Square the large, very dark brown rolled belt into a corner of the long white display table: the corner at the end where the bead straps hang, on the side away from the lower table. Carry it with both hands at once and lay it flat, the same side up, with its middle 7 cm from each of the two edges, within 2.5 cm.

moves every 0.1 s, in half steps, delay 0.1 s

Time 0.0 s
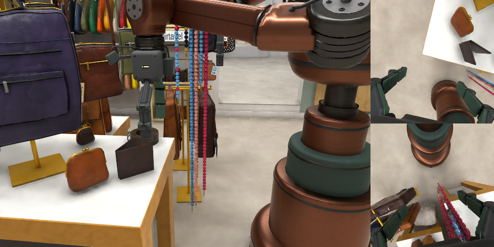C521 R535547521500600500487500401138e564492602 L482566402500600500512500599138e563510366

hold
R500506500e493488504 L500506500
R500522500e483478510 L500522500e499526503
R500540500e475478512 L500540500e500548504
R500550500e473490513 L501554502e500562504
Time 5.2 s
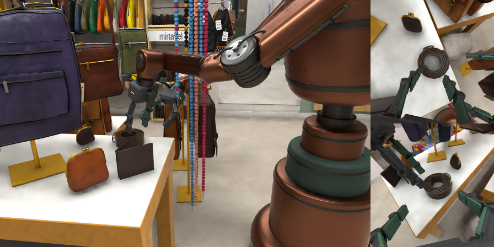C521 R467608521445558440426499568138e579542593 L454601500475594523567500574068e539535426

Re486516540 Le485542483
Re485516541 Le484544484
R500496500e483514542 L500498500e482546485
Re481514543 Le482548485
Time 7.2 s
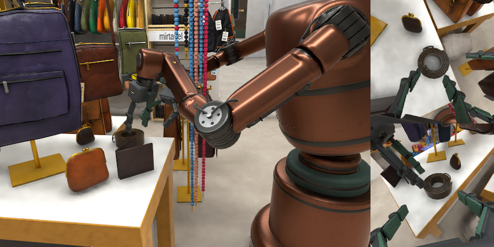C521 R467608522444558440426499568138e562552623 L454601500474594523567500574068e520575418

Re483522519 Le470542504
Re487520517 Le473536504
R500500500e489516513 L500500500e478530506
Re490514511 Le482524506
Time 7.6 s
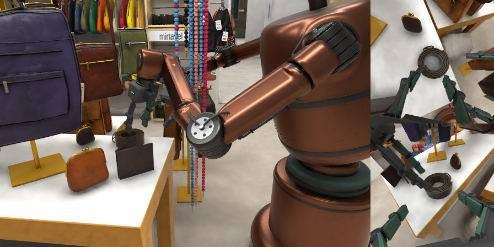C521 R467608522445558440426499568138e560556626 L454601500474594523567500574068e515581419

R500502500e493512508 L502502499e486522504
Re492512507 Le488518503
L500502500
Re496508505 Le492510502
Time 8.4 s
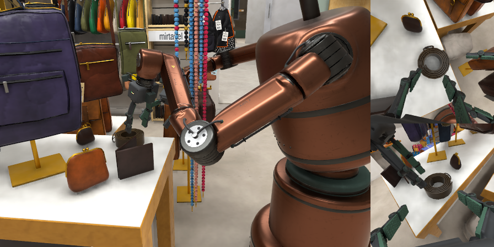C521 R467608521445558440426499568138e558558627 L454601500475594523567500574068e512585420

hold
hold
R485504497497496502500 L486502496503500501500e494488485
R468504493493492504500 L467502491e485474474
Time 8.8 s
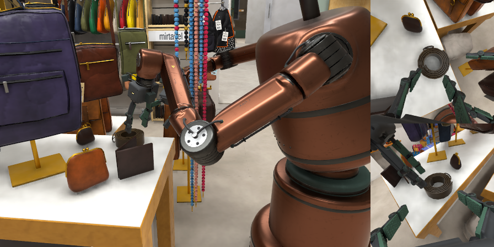C521 R466608521445558440426500567138e558558627 L454601500475594523568500574068e512585419

R445506488493492500500 L444504484e478462478
R431504485495496496500 L432504482499500498500
R430500483501502497500 L433502484
R443500485504508500500 L444500487
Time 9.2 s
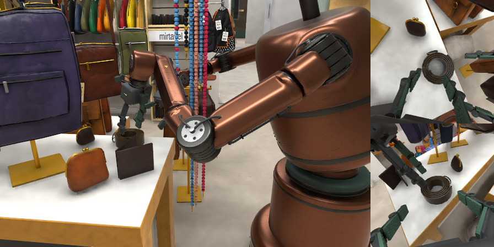C521 R457609519448556436424502564138e553563621 L445602497475594523567500574068e508579417

R464500491506508503500 L465502492
L484500496
hold
hold
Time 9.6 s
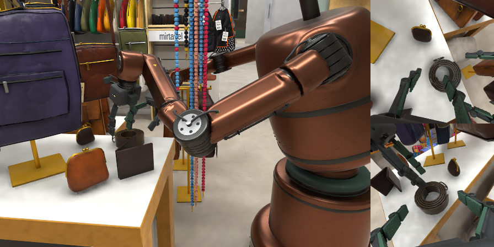C521 R451609518445557439426500567138e549562619 L439602496475594523567499574068e507577418

hold
hold
R488514484 L496520505
R475530468 L492540510
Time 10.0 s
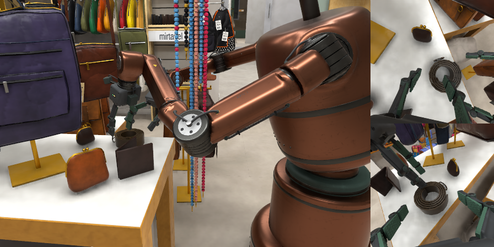C521 R450610517445557440426500567138e549562619 L439603496475594523567500574068e507577418

R461544453 L487562514
R457546451 L486564515
R463538457 L486556513
R471534466 L487546510
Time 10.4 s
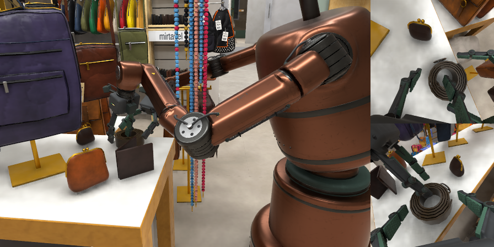C521 R444617509445558439426500567138e542568610 L436614499475594523567500574068e509580420

R480524477 L492532507
R486516485 L496520505
L499508503
hold
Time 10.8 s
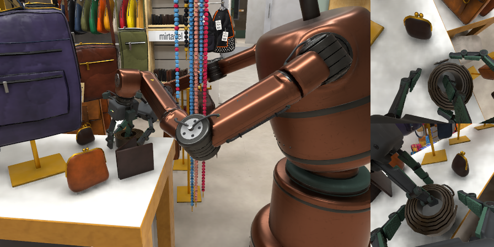C521 R441620506445558439426500567138e540570606 L435617499475594523567500574068e509581421

hold
R500498500500500500460 L500500500500500500460
R500498500500500500460 L500500500500500500460
R500498500500500500460 L500500500500500500460
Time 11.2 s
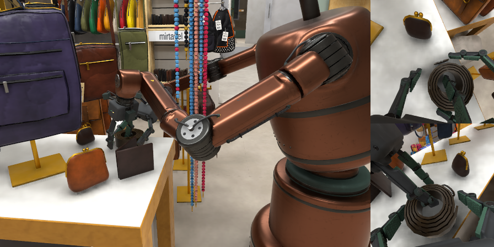C521 R441620506445558440426500567131e540570606 L435618500475594523567500574058e509582421

R502498499500500500460 L500498500500500500460
L500498500500500500460
hold
hold
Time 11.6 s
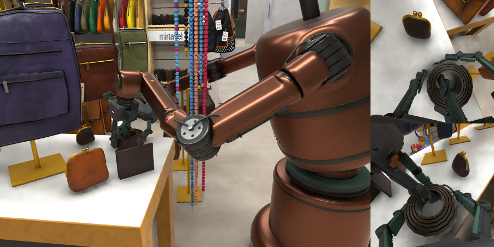C521 R441620506445558439426500567126e540570606 L436618500476594524568499573031e509582421

hold
R504500502
hold
hold
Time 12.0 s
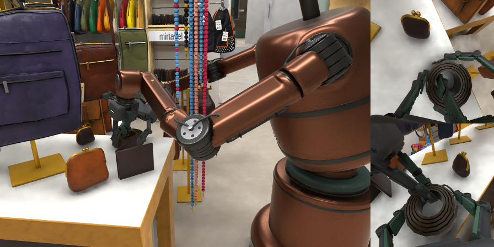C521 R441620506446558439425500567125e540570606 L436618500476594523569499573029e509582421

hold
R510490494500504500500 L506488490
R516478484 L515476482501498502500
R528460472500506500500 L527458470501500502500
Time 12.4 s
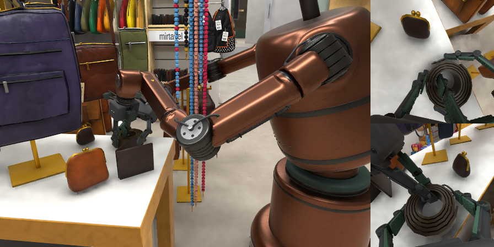C521 R442619505445558439426500567125e539569606 L437617499476594523569500572029e510582420

R535444461499508498500 L533442462501502502500
R542428450499510498500 L539426452500504500500
R542412441499512498500 L540410442500506500500
R535400438499514498500e469466483 L532398440500506500500e490464443
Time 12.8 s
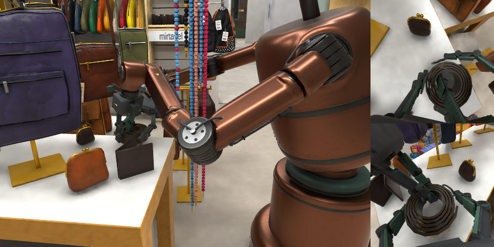C521 R448608497443558442429499570125e537564606 L443606492476594524572500569029e510580412

R522392439499514498500e461464472 L520390440500508500500e479432431
R508390438497514499500e454462460 L504388440500506500500e471402422
R497390435497512499500 L493390437500506500500e475394425
R489396425497510499500 L487396426502504499500e486394420
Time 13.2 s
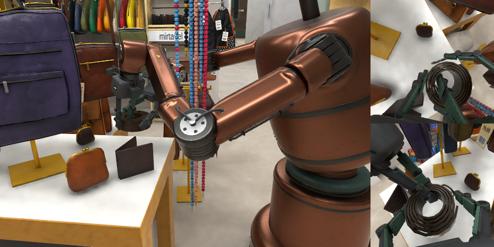C521 R451588485439558446434499575125e530557601 L445586480478594525577501564029e506567400

R487406415499508498500 L486406416502502499500e498412425
R486424401 L486422401
R489440390498502501500 L489438390501496502500e523444417
R493460384498498501500 L493458381501492502500e536446407
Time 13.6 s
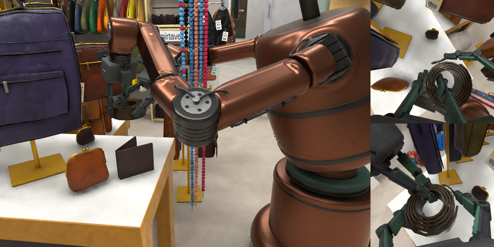C521 R449577471438559448435499576125e520551586 L443574466479594526578500562029e507554387

R497474379498496501500 L497472376501488502500e547456406
R499488375498494501500 L501486374500486500500e554472410
R502500376497494499500 L503498373500486500500
R505512377496492500500 L505510374500486500500
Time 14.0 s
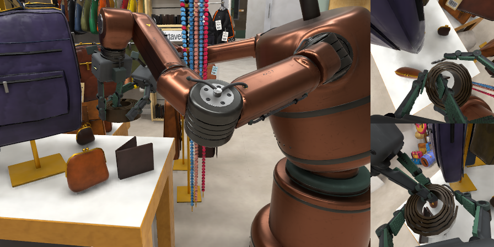C521 R448574450441559445432499573125e514549569 L443571445478594525575500566029e516548372

R506520379498492501500 L506518376500486500500
R508530379498492501500 L510528378500484500500
R510540383498492501500 L511538380500484500500
R513554391497492499500 L513552388500484500500
